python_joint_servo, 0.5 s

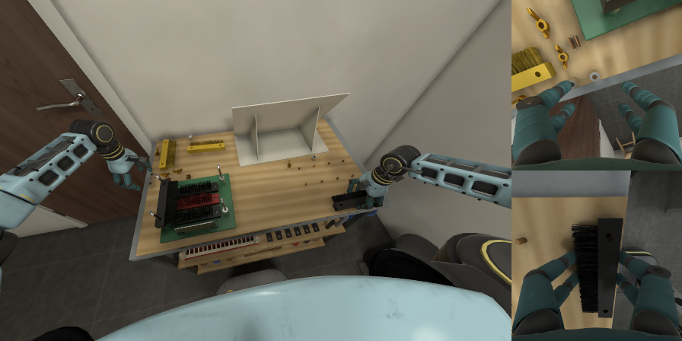R joints 67 96 -97 113 -100 61 19, 329 -450 32, 0 0 -100, -100 0 0, 50, tips 18 -33 131, 19 33 131, -19 33 131, -19 -33 131. L joints 65 48 -70 71 74 -85 1, 552 341 76, 0 0 -100, -94 34 0, 67, tips 19 41 131, 19 -42 131, -19 -41 131, -19 41 131. Torso joints 679. Base. Head -11 54. Camera 125 -15 609, 57 -12 -81, -20 -98 0
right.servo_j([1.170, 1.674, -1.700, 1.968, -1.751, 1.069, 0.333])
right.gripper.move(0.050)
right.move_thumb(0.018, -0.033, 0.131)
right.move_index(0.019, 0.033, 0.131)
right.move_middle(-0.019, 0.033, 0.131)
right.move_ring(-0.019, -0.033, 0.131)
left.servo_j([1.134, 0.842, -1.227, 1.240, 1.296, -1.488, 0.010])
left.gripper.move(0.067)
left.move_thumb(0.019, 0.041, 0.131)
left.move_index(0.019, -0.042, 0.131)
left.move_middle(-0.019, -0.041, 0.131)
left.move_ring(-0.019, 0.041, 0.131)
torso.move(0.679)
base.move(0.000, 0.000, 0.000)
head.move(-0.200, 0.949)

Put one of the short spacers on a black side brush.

right.servo_j([1.228, 1.536, -1.559, 2.201, -1.785, 1.305, 0.358])
right.gripper.move(0.036)
right.move_thumb(0.018, -0.021, 0.128)
right.move_index(0.019, 0.012, 0.126)
right.move_middle(-0.019, 0.012, 0.126)
right.move_ring(-0.019, -0.013, 0.126)
left.servo_j([1.135, 0.841, -1.227, 1.238, 1.296, -1.488, 0.009])
left.move_middle(-0.019, -0.042, 0.131)
